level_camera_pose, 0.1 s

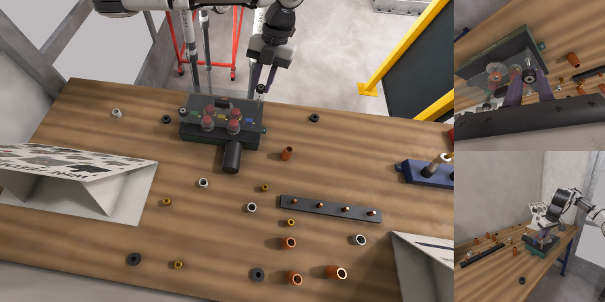R 98 455 431, -14 94 -32, 91 -1 -41, 24. Base. Camera 609, 0 90 44, 100 0 0
R524614358486594468591499459024 B500500500

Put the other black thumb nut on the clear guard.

R525616358486594468591499459014
